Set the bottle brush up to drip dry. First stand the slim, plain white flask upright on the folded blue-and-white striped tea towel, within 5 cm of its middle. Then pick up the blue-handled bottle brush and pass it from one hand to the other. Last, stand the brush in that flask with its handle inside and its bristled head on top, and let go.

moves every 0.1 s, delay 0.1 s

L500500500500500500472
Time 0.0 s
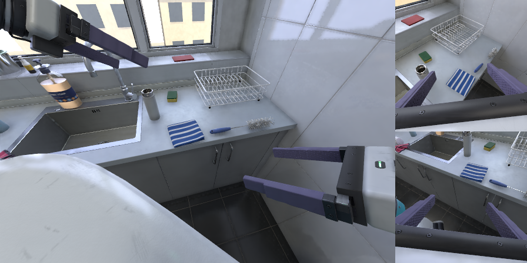C546 R536566292442564551575518564128e612573216 L453529348554560559582479447128e376549292

L498505503500499501500
L495513508500496502500
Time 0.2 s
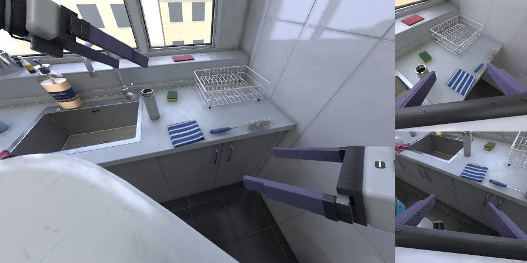C546 R536566292442564551575518564128e612573216 L453530349553560560583479448128e376550291

L491524515500493503500
L488534521500490504500
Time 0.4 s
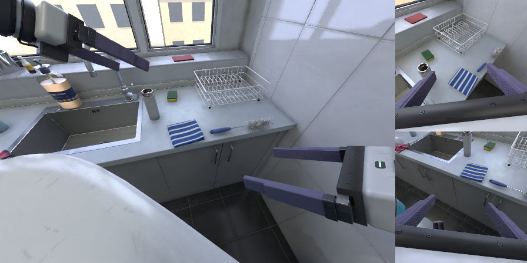C546 R536566292442564551575518564128e612573216 L451535352549561562586481452107e376552290

L485541526501488505500
L483544528501487506500
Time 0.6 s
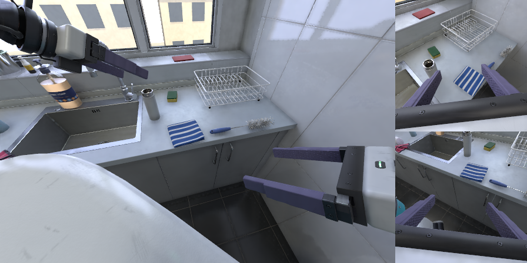C546 R536566292442564551575518564128e612573216 L448544358541563566590484460100e376556287

L482545528501487507500e496506485
L482546528501486507500
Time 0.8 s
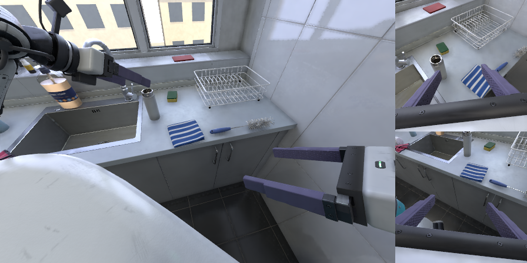C546 R536566292442564551575518564128e612573216 L444554364530564570594489469100e375557283

L482546529501486506500
L483545530500487506500
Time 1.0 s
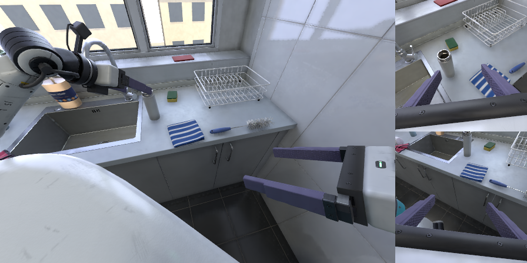C546 R536565292442564551575518564128e612573216 L440564370520565573598494479100e374557282

L486542529500489505500
L490537528501492504500
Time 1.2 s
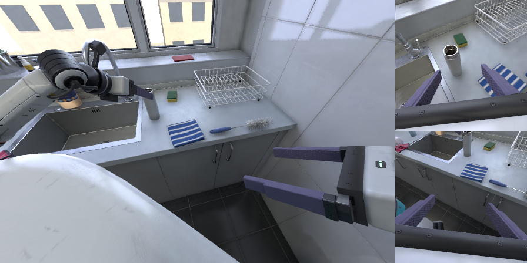C546 R536565292442564551575518564128e612573216 L437574377511566574599498487100e374555283

L494529525501495502500
L498520519
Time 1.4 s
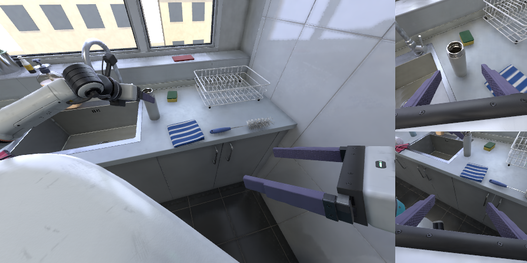C546 R536565292442564551575518564128e612573216 L436581382507566575600500491100e374553286

L500510511e501489507
L501503504e500493503
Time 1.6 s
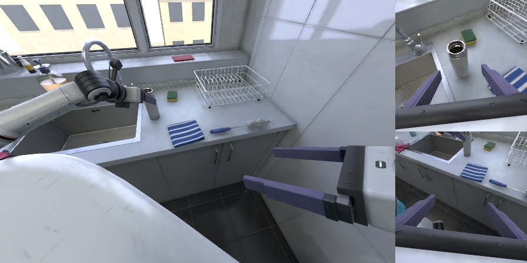C546 R536566292442564551575518564128e612573216 L436583385506566575600500492100e374551287

L500500501
hold
